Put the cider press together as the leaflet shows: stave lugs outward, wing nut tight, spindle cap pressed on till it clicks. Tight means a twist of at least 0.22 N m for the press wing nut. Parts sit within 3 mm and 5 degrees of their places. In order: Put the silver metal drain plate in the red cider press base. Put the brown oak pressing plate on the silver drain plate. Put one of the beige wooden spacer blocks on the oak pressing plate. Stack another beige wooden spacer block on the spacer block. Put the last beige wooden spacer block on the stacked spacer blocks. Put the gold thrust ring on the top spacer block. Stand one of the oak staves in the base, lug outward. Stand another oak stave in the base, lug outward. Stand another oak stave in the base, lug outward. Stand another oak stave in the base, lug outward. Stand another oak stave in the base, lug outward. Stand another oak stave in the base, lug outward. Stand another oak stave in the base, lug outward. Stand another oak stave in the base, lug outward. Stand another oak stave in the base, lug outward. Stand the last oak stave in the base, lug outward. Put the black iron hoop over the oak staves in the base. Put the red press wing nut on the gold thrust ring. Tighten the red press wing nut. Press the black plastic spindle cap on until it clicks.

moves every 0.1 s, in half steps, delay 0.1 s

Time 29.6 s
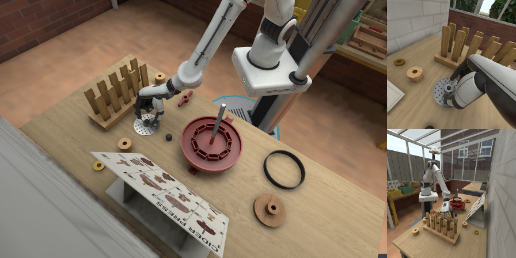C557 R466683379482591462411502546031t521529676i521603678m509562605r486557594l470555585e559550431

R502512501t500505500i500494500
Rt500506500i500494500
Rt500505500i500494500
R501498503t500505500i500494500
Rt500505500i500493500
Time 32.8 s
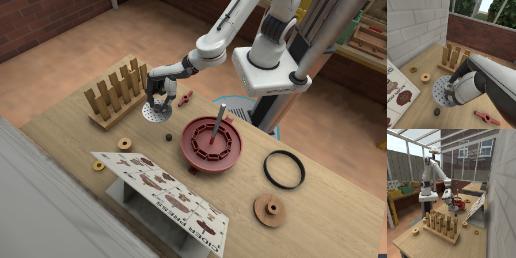C557 R481648373483591462412503547013t522542677i522588678m509564589r486560580l469559573e581535444

R560410477499500497500
R561412475
R561416475500498496500
R561414475
R565414475
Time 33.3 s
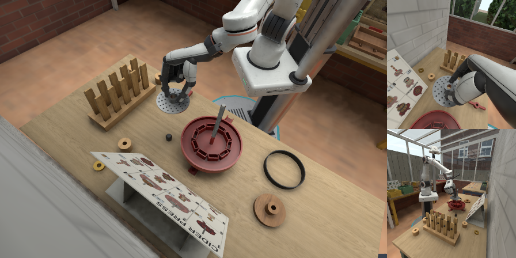C557 R497625367484591461412504547013t522542677i522588678m509564589r486560580l469559573e593531454

R568418475
R574424471
R578434469
R587448465500498500500
R592470465501498503500
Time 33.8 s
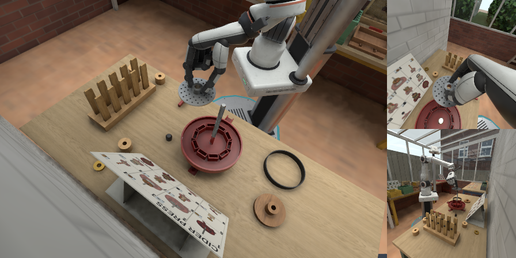C557 R518603358484591461412505547013t522542677i522588678m509564589r486560580l469559573e600530462

R586496467502498504500
R568516475502498504500
R536528486
R511526497
R499516502499500497500
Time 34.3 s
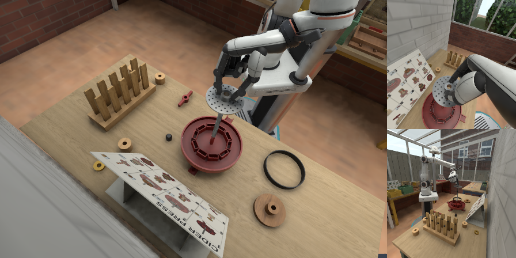C557 R535604351480591463412500547013t522542677i522588678m509564589r486560580l469559573e600530460

hold
hold
hold
R502500501
R502504501
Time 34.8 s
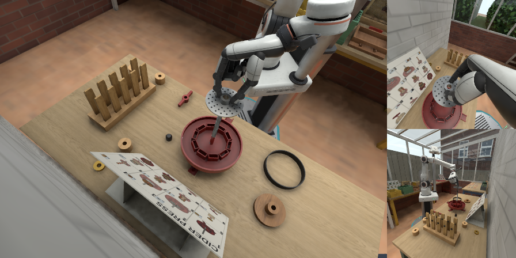C557 R535606351482591463412501547013t522542677i522588678m509564589r486560580l469559573e600530459

R501508503498500499500
R499508502
R501506503
R501508503
R501508503
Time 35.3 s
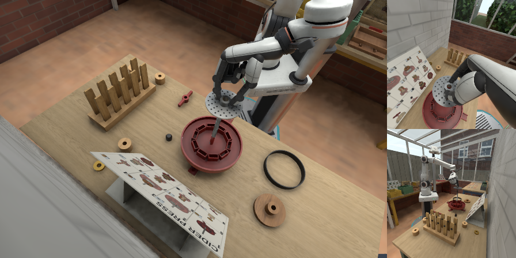C557 R535609351482591462412502547013t522542677i522588678m509564589r486560580l469559573e600531459

R499508502
R501508503
R501508503
R502506501
hold
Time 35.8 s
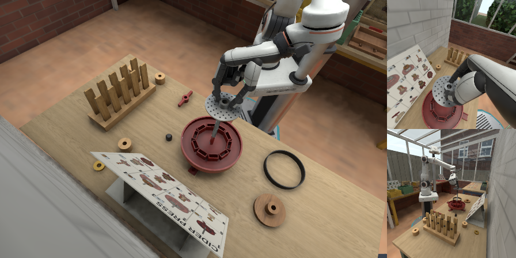C557 R535611351482591462412502547013t522542677i522588678m509564589r486560580l469559573e600531458

R501500503
hold
hold
hold
hold
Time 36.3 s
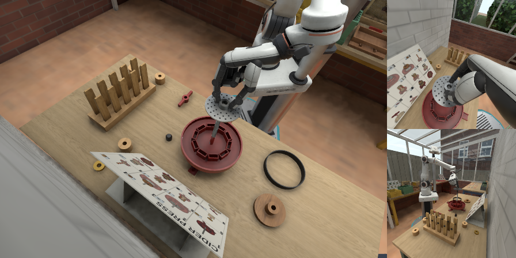C557 R535612351482591462412502547013t522542677i522588678m509564589r486560580l469559573e600531458

hold
R499498502
hold
hold
R501530503
R500562504
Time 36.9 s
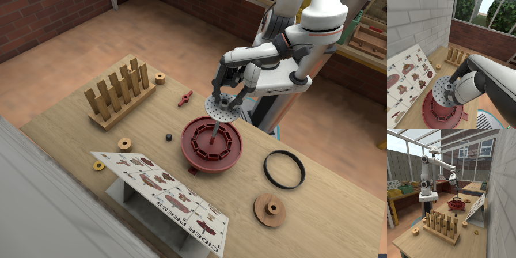C557 R535612351482591462412502547013t522542677i522588678m509564589r486560580l469559573e600531458

R501584503
R501584503
R501586503
R501586503
R500586504
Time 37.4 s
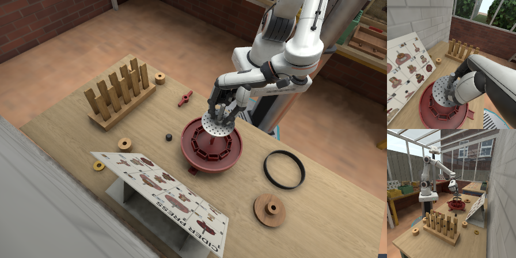C557 R535636351482591462412502547013t522542677i522588678m509564589r486560580l469559573e598532450

R500584504
R500584504
R501584503
R501576503
R499562502
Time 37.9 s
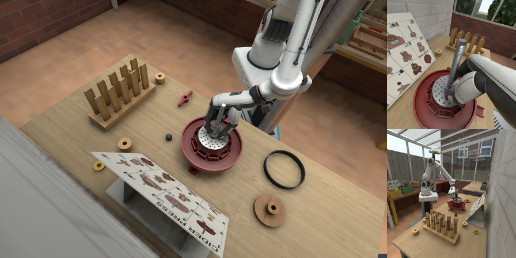C557 R535659351482591462412502547013t522542677i522588678m509564589r486560580l469559573e595535436

R501546503
R501534503t501513497i502488497
R501520503t500504499i500496499
R501512503t500499500i500501500
Rt500499500i500501500
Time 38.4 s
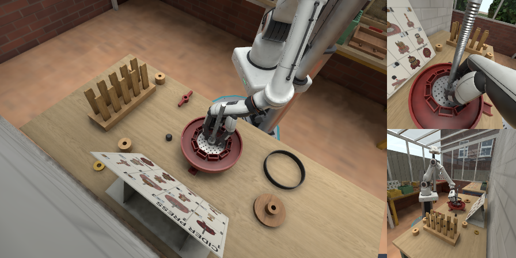C557 R535670351482591462412502547014t521541677i522589679m509564589r486560580l469559573e592539428

Rt500498500i500501500
Rt500498500i500502500
Rt500495500i499506500m500499502r500499502l500499502
Rt500491499i499511499m500501505r500496504l501498505
Rt500494499i500509499m500500507r500498508l500499504
Rt500497500i500504500m500496508r500499506l501498507
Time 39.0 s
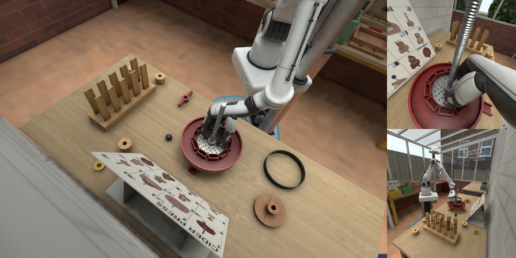C557 R535670351482591462412502547024t521534677i521597678m509564592r486558582l469558575e592539427

R501494503m499498509r500500504
R501474505m500498506r500500503l501499505
R506448510m500500503r500500503
R517432526m500501503r500500503l500500502
R532428540t500498500i500502500r500500503
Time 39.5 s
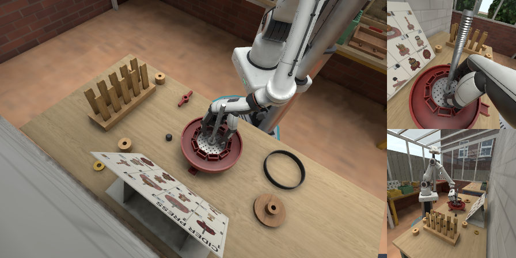C557 R536665352482591462412502547028t521531677i521602678m509561603r486557591l470556583e594537432

R560448523501504498500t500493500i500507500
R585472496501508498500t500493500i500507500
R592492461
R582506439503504499500
R571512421
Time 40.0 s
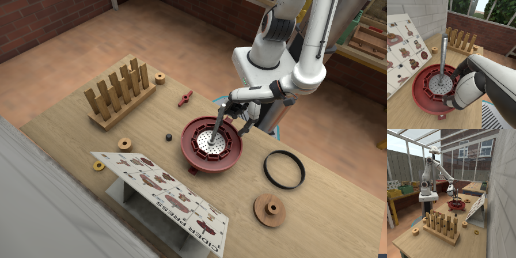C557 R553653354480591463414502550039t521525677i521609678m509562605r486557593l469556584e600534441

R563514416
R557512410
R553514408498496499500
R552516406
R550518406498496499500
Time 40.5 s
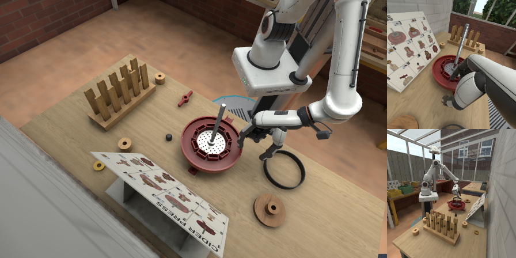C557 R570656330480591464414501551040t521524677i521609678m509562605r486557593l469556584e605542421

R549518404498494499500
R547520407
R545522406498496499500
R543528409498496499500
R538536418497494498500
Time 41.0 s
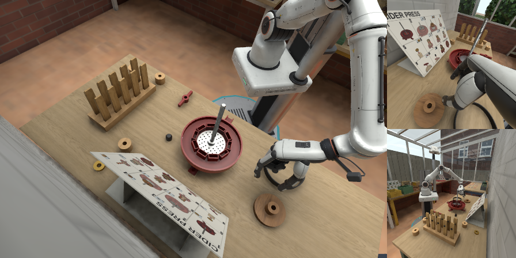C557 R583662305480591464413500549040t521524677i521609678m509562605r486557593l469556584e611558402

R529542434
R517540459
R505534487497498501500
R500518500
hold
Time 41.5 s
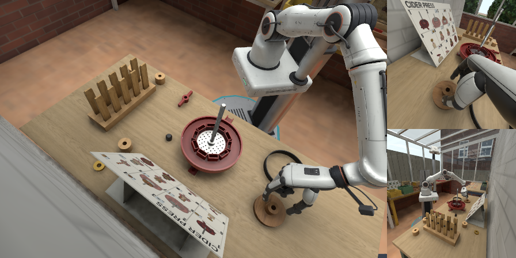C557 R590673290481591464412500547040t521524677i521609678m509562605r486557593l469556584e615573391

hold
hold
hold
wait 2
R497500501
hold
